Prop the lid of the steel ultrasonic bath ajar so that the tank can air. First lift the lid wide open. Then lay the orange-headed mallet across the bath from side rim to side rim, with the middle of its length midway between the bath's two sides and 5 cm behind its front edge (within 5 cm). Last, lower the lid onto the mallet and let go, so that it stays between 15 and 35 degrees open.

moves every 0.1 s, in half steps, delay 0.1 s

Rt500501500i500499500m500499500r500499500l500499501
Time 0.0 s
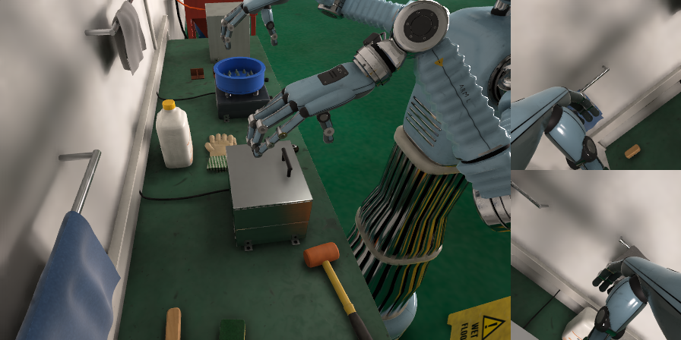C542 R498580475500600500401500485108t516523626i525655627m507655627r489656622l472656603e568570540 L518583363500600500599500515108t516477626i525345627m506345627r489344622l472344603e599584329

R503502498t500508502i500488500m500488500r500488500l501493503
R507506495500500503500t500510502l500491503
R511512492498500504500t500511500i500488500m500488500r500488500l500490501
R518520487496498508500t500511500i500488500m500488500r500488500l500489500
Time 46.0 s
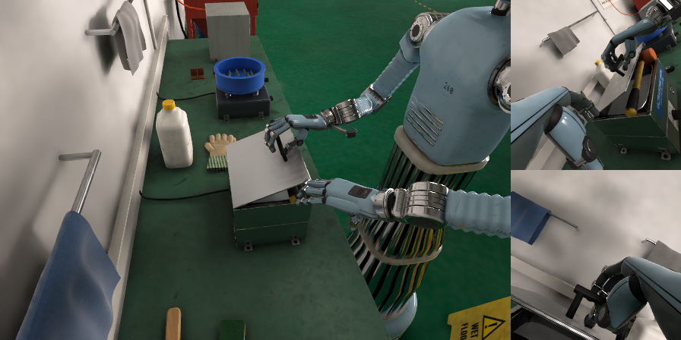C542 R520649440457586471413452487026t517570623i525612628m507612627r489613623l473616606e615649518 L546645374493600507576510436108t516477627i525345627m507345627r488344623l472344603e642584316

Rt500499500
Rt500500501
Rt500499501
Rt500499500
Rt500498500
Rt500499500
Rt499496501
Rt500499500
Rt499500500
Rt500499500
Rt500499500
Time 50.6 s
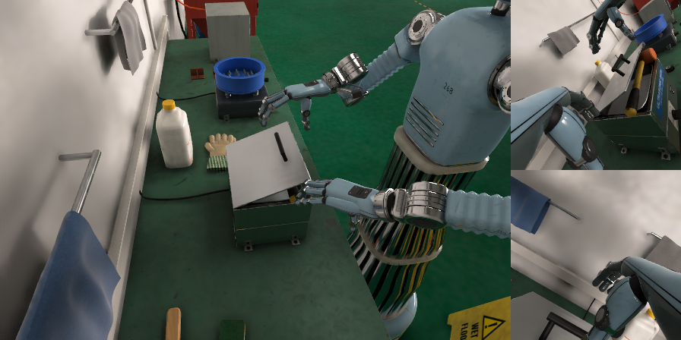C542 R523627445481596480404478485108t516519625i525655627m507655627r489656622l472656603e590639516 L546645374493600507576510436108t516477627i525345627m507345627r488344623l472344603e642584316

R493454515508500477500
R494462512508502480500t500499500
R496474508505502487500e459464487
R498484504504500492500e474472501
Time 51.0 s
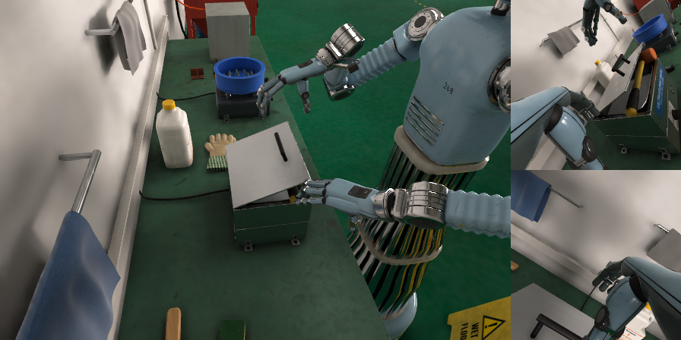C542 R523618448499599486401496485108t516523627i525655627m507655627r489656622l472656603e575630509 L546645374493600507576510436108t516477627i525345627m507345627r488344623l472344603e642584316

R500492503e488484504
hold
hold
hold
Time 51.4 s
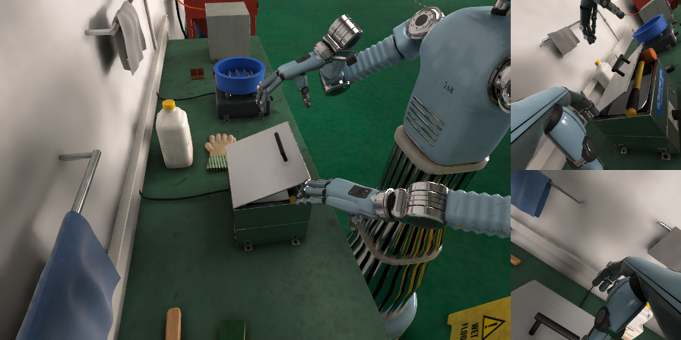C542 R523616449502599488401500485108t516522627i525655627m507655627r489656622l472656603e571626510 L546645374493600507576510436108t516477627i525345627m507345627r488344623l472344603e642584316

hold
hold
hold
hold
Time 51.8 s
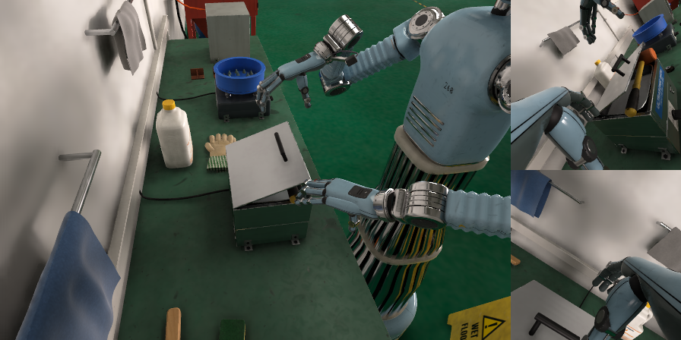C542 R523616449502599488401500485108t516522627i525655627m507655627r489656622l472656603e571626510 L546645374493600507576510436108t516477627i525345627m507345627r488344623l472344603e642584316

hold
hold
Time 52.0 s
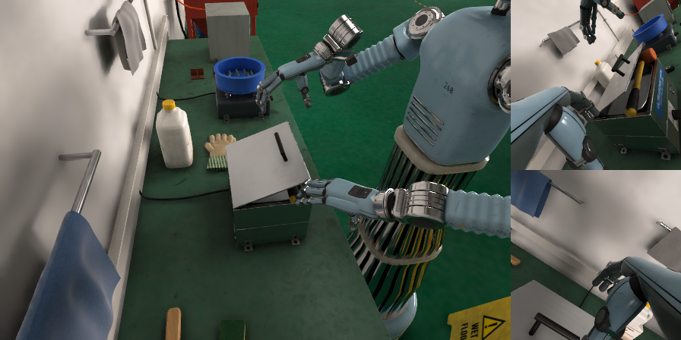C542 R523616449502599488401500485108t516522627i525655627m507655627r489656622l472656603e571626510 L546645374493600507576510436108t516477627i525345627m507345627r488344623l472344603e642584316

hold
hold
hold
hold
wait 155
done
